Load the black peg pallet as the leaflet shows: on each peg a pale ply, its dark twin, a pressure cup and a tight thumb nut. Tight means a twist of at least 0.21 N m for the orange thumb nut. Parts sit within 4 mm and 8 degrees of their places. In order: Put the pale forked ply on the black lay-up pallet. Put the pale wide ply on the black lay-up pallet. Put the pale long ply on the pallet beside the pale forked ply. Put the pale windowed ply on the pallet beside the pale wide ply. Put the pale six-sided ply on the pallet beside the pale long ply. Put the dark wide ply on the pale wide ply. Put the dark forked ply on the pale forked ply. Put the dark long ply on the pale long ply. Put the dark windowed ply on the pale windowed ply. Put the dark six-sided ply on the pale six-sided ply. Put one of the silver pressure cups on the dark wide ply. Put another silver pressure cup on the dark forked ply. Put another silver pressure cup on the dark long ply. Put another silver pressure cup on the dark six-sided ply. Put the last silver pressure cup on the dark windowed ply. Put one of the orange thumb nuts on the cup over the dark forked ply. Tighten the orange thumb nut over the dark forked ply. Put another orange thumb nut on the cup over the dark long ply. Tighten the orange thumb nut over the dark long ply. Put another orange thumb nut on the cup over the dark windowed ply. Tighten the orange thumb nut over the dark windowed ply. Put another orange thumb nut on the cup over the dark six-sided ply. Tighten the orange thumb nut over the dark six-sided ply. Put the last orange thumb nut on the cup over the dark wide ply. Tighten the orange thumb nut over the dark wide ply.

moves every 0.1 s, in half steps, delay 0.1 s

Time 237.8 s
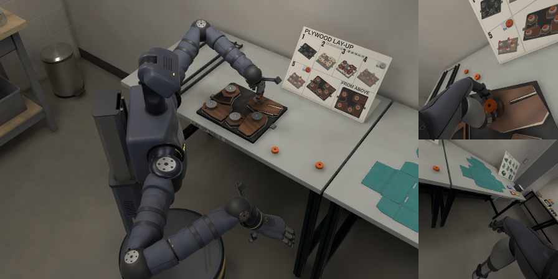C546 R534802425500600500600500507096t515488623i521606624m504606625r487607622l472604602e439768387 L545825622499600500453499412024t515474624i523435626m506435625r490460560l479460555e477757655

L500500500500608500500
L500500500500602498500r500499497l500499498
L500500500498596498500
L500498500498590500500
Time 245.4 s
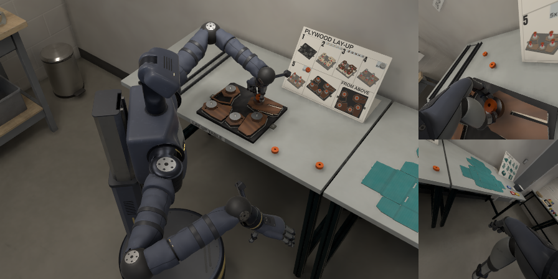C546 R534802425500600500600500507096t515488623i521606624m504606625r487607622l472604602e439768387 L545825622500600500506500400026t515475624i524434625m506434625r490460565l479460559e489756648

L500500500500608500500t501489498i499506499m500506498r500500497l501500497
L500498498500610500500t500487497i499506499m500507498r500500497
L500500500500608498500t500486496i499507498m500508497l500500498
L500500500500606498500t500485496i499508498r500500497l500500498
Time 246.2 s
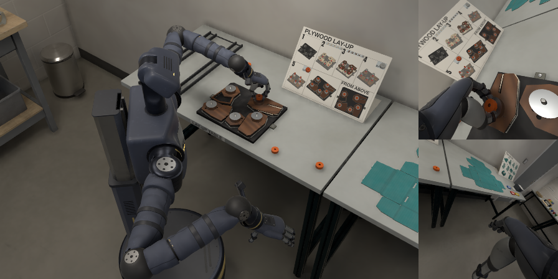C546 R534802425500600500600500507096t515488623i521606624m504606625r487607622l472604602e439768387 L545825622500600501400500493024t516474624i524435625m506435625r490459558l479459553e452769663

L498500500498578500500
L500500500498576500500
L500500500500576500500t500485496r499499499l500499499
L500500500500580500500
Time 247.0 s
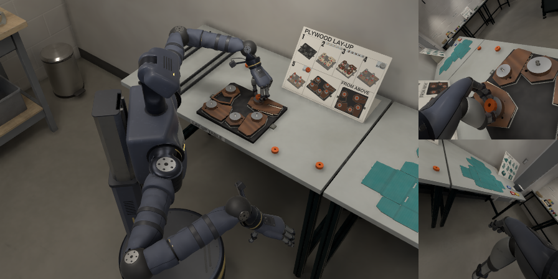C546 R534802425500600500600500507096t515488623i521606624m504606625r487607622l472604602e439768387 L545825621500600500461500592024t516474624i524435625m506435625r490457556l478458551e462767661

L500500500500610500500
L498500500500610500500e598484462
L498500500500610502500
L500500500502610502500
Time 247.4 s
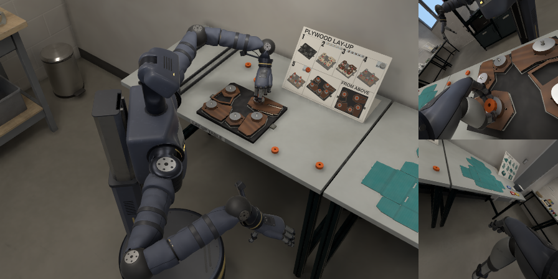C546 R534802425500600500600500507096t515488623i521606624m504606625r487607622l472604602e439768387 L545825621501600499532500595024t516474624i524435625m506435625r490457555l478458551e477764656

L500500500502610500500e576492453
L500498500502610500500t499486496
L500498500502610502500e550490460
L500500500504608502500
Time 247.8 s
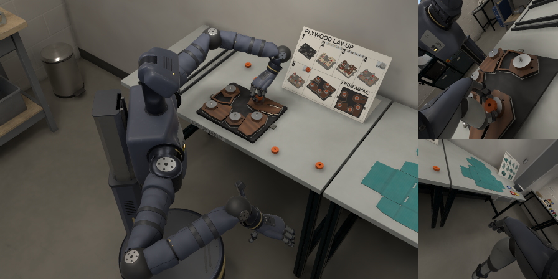C546 R534802425500600500600500507096t515488623i521606624m504606625r487607622l472604602e439768387 L544825621501600498595500530024t516474624i524435625m506435625r490457555l478458551e496762645

L500500500504598500500e523482477
L500498500502584500500
L500498500502554500500
hold
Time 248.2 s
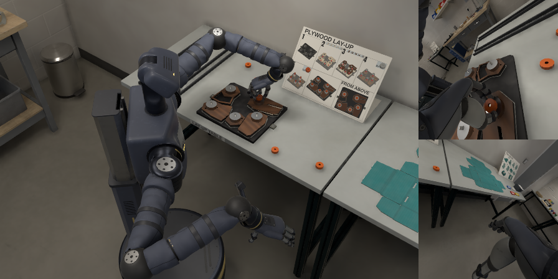C546 R534802425500600500600500507096t515488623i521606624m504606625r487607622l472604602e439768387 L544825621500600499597500474024t516474624i524435625m506435625r490457555l478458551e499760642

L500498500502504500500
Lt498487497i499507498
Lt498492498i500504498m500505498
Lt499497499i500502499m500502499
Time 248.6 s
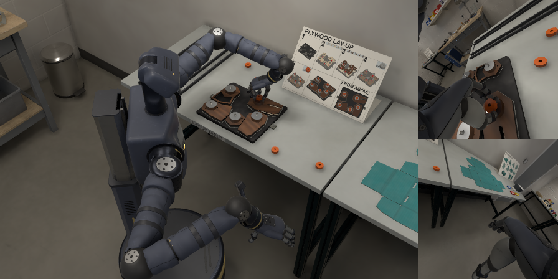C546 R534802425500600500600500507096t515488623i521606624m504606625r487607622l472604602e439768387 L544825622500600499595500470025t515474624i524435625m506435625r490457555l478458551e499759642

L500498500500496500500t501500500i500499500m500499500
L500498500500482500500t501501500i499498501m500498500
L500498500500466500500t500503500i499497500m500497500
L500500500500438500500t500504500i500496500m500497500e494506506
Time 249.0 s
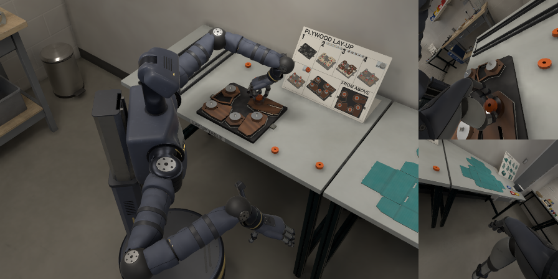C546 R534802425500600500600500507096t515488623i521606624m504606625r487607622l472604602e439768387 L545825621500600499598500479029t515476624i524433626m506433625r490457555l478458551e499760642

L500500500500408500500t500504500i500494500m500495500r500502504l500501503
L498500502500394500500t500502500i500496500e469512527
L498502502500390500500r500502507l501502506
L500500500500388500500r500500504l500501503e440508543
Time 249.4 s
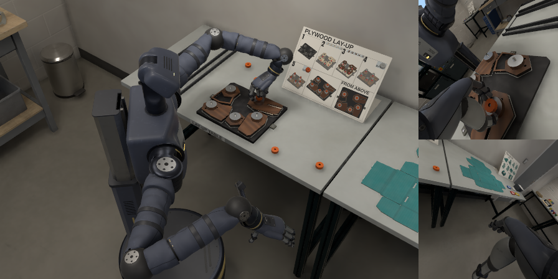C546 R534802425500600500600500507096t515488623i521606624m504606625r487607622l472604602e439768387 L545825622500600500583500556038t515480624i524427625m506427625r490459560l478460555e493763647

L500500500500390500500r500500504l500500503
L500500500500390498500l500500502e416506548
L498498500498388498500r500500502
L498498500498388498500r500500502
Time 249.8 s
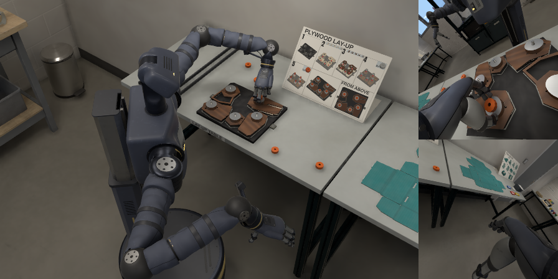C546 R534802425500600500600500507096t515488623i521606624m504606625r487607622l472604602e439768387 L545825622499600501512499599038t515480624i523427625m506427625r490459564l478460558e476764657

L500500500500390498500l501500501
L500500500500398498500r500501501e409514524
L500498498500406498500
L500498498500412498500l500501501
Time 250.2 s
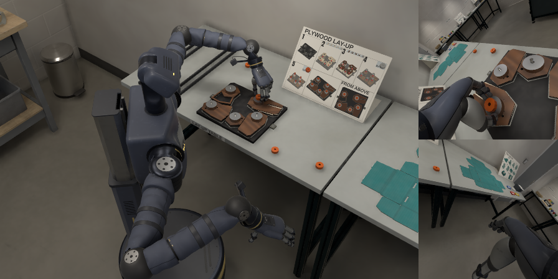C546 R534802425500600500600500507096t515488623i521606624m504606625r487607622l472604602e439768387 L545825622499600500438499579038t515480624i523427625m506427625r490460566l479460559e457768662

L500500498500418498500
L500500498500422498500
L500498500500424498500
L500498500500424500500
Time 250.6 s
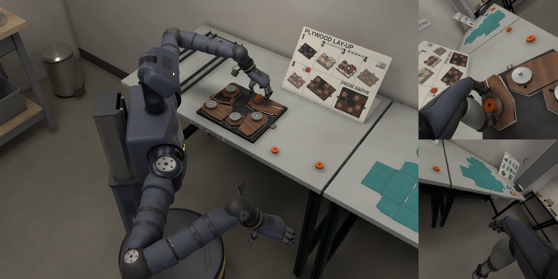C546 R534802425500600500600500507096t515488623i521606624m504606625r487607622l472604602e439768387 L545825622500600500404500529038t515480624i523427625m506427625r490460566l478461560e449771663

L500500500500424500500
L502500500500420500500
L500500500500412500500
L500500500500406500500
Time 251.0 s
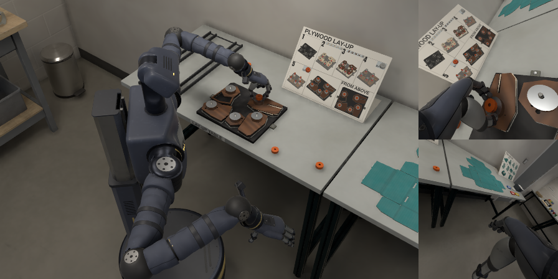C546 R534802425500600500600500507096t515488623i521606624m504606625r487607622l472604602e439768387 L545825622500600500403500477038t515480624i523427625m506427625r490460566l478461560e453770663

L502500500500398502500
L502502500502392502500
L500502500502390502500e614470453
L500500500500388502500
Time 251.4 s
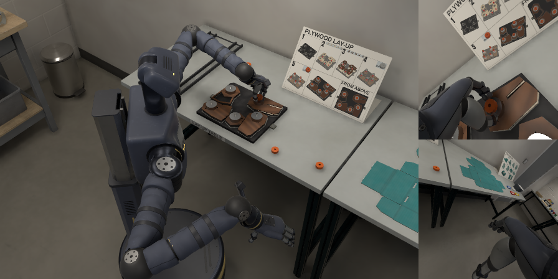C546 R534802425500600500600500507096t515488623i521606624m504606625r487607622l472604602e439768387 L545825622501600499457500410038t515480624i523427625m506427625r490460566l478461560e477763656

L500498500500388502500e588480450
L498502498500392504500e576474449
L498500498500404504500e560464451
L498498500500422502500e541474464
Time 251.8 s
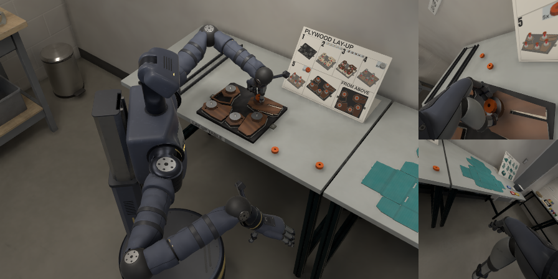C546 R534802425500600500600500507096t515488623i521606624m504606625r487607622l472604602e439768387 L545825622501600500534500406038t515480624i523427625m506427625r490460566l478461560e493758646

L498498500500456502500
hold
L500500500
hold
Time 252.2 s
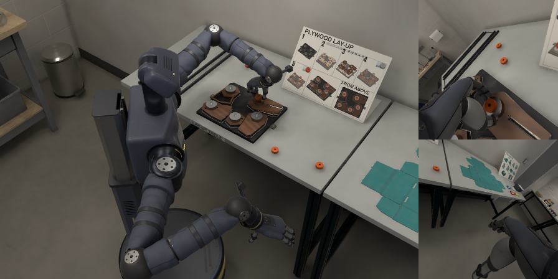C546 R534802425500600500600500507096t515488623i521606624m504606625r487607622l472604602e439768387 L545825622500600500552500415038t515480624i523427625m506427625r490460566l478461560e496757644

Lt500496500i500505500m500505500
L498500500
L498500502500502500500t500496500i500505500m500505500
L498500502500504500500t500497500i500505500m500505500
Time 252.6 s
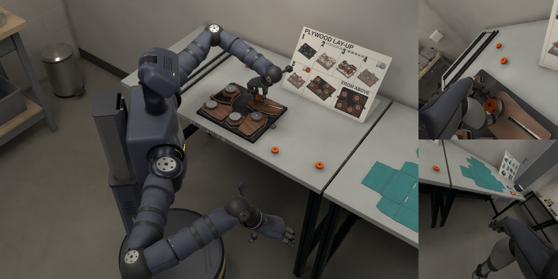C546 R534802425500600500600500507096t515488623i521606624m504606625r487607622l472604602e439768387 L544825622500600500551500414030t515477624i523432625m506432625r490460566l478461560e496757644

L498500500500506500500t500502500i500505500m500505500
L500500500500510500500i500505500m500505500
L500500500500516500500t500493499i500503499m500503499
L500500500500530500500t501481496i499508497m500507496r500500497l501500498
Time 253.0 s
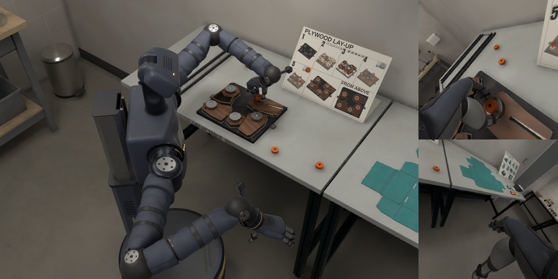C546 R534802425500600500600500507096t515488623i521606624m504606625r487607622l472604602e439768387 L544825622500600500546500411028t515478624i524435626m506436626r490460566l478461560e495757644

L502500500500550500500t502471491i498513495m500512494
L502500500500578498500t502471490i498515495r500500497l501499497e459488526
L502498502500598498500t502475493i498514496r500500497
L502498502500606500500t502479494i498512496m499510496r500500497l501500497
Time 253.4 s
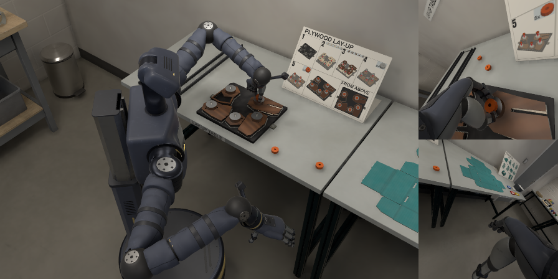C546 R534802425500600500600500507096t515488623i521606624m504606625r487607622l472604602e439768387 L544825622500600500500500400024t515475624i524435625m507437625r490460563l479461557e490755648

L502500500500608500500t503476493i498513496m499511496r500500497l500500498
L502500498500608500500t503472491i498515495m499513495r500500497l500500498
L500500500500608500500t504471490r500499497l500500498
L500500500500602498500l500499498
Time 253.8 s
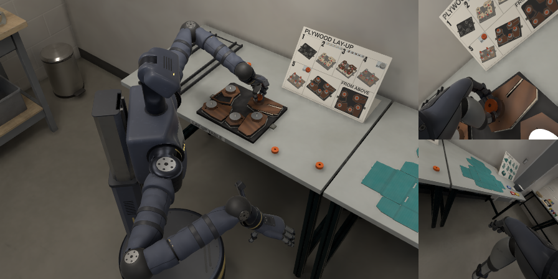C546 R534802425500600500600500507096t515488623i521606624m504606625r487607622l472604602e439768387 L545825622499600500420499440024t515475624i524436625m506437625r490460559l479460554e465763660

L500500498500596498500t503471490r500499498l500499498
L500500498500590500500
L500500498498582500500
L500500498498578500500r499499499l500499499
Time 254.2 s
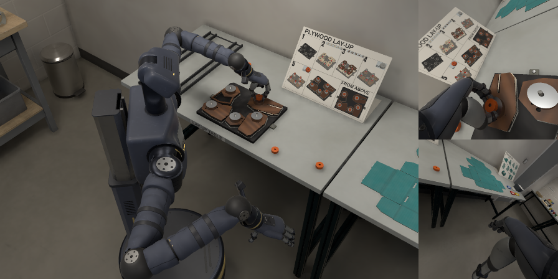C546 R534802425500600500600500507096t515488623i521606624m504606625r487607622l472604602e439768387 L545825622500600501400500497023t516474624i524435625m506437625r490459557l479459552e453769663

L500500498500578500500
L500500498500578500500
L500500498500578500500r500498499
L500498498500580500500
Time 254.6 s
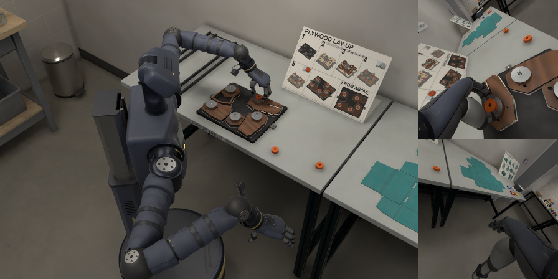C546 R534802425500600500600500507096t515488623i521606624m504606625r487607622l472604602e439768387 L545825622500600500419500559023t516475624i524435625m506437625r490458556l478458551e452770663

L498498498500584500500
L498500498500592500500
L498500498500602500500
L498500498500608500500
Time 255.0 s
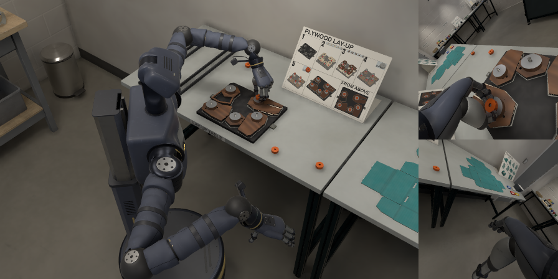C546 R534802425500600500600500507096t515488623i521606624m504606625r487607622l472604602e439768387 L545825621500600501476499597023t517474624i524435625m506437625r490457555l478458551e466767660

L498500500500608500500
L496500500500602500500t498472490
L496500500500594502500
L496500500500578502500e559488465
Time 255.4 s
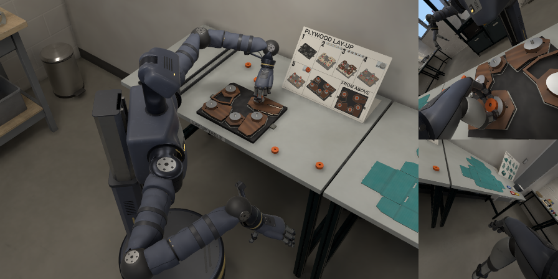C546 R534802425500600500600500507096t515488623i521606624m504606625r487607622l472604602e439768387 L545825621501600500543500590022t520474624i524435626m505439625r490457555l478458551e481766655

L496498502500560500500t494472490i498517494m500510495
L496498502502536500500
L496498502502516500500t491472490
hold
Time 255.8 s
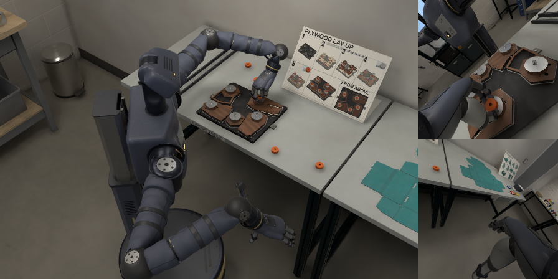C546 R534802425500600500600500507096t515488623i521606624m504606625r487607622l472604602e439768387 L545825621500600500574500568021t522474624i525435625m505440624r490457555l478458551e491765649

Lt489472490m501509496
hold
L496498502500514500500e510492494
L496498504500534500500t488472489
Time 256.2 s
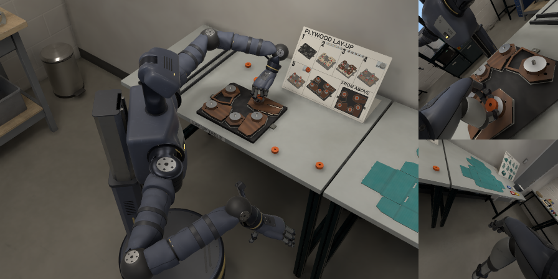C546 R534802425500600500600500507096t515488623i521606624m504606625r487607622l472604602e439768387 L545825621500600500575500567022t522474624i525435625m505439625r490457555l478458551e491765649

L496498504500540500500
L496500502502536500500
L496498504502524500500t488472489
L496498504500512500500
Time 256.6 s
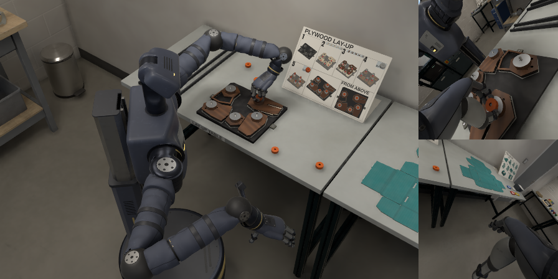C546 R534802425500600500600500507096t515488623i521606624m504606625r487607622l472604602e439768387 L545825621500600500589500545022t521474624i525435626m505439625r490457555l478458551e495764646

Lt486472489m501509496
hold
Lt489473490i497516495m501508496
Lt495487497i499508498m501504498
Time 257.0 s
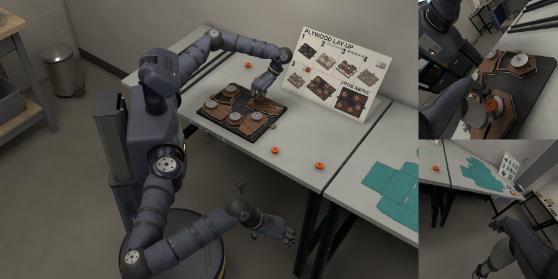C546 R534802425500600500600500507096t515488623i521606624m504606625r487607622l472604602e439768387 L545825621500600499590501544022t521474624i524435626m505439625r490457555l478458551e495764646

Lt501500500i501500500m500501500
Lt500502500i500499500m500499500
L498498504t499502500i500497500m500497500
L500484502502498500500t498503500i500496500m500496500
L500460496502494500500t497507500i500492500m500489500r500502502l500501502
